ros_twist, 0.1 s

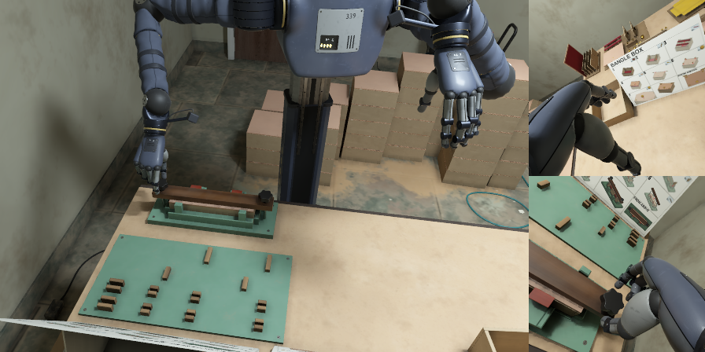R 278 -505 103, 0 1 -100, 97 -25 0, 31, tips 15 15 124, 15 78 125, 7 43 71, -10 40 61, -22 40 56. L 576 61 463, 0 0 -100, -100 0 0, 96, tips 15 12 123, 21 -106 124, 4 -106 125, -13 -107 122, -28 -104 102. Base. Camera 1207 -367 902, -75 13 -65, 14 99 3

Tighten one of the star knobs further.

right_twist: {linear: {x: 0.000, y: 0.000, z: 0.014}, angular: {x: 0.00, y: 0.00, z: 0.00}}
right_gripper: {position: 0.031}
right_thumb: {thumb_x: 0.000, thumb_y: 0.000, thumb_z: 0.000}
right_index: {index_x: 0.000, index_y: 0.000, index_z: 0.000}
right_middle: {middle_x: 0.000, middle_y: 0.000, middle_z: 0.000}
right_ring: {ring_x: 0.000, ring_y: 0.000, ring_z: 0.000}
right_little: {little_x: 0.000, little_y: 0.000, little_z: 0.000}
left_twist: {linear: {x: 0.000, y: 0.000, z: 0.000}, angular: {x: 0.00, y: 0.00, z: 0.00}}
left_gripper: {position: 0.096}
left_thumb: {thumb_x: 0.000, thumb_y: 0.000, thumb_z: 0.000}
left_index: {index_x: 0.000, index_y: 0.000, index_z: 0.000}
left_middle: {middle_x: 0.000, middle_y: 0.000, middle_z: 0.000}
left_ring: {ring_x: 0.000, ring_y: 0.000, ring_z: 0.000}
left_little: {little_x: 0.000, little_y: 0.000, little_z: 0.000}
cmd_vel: {linear: {x: 0.000, y: 0.000}, angular: {z: 0.00}}
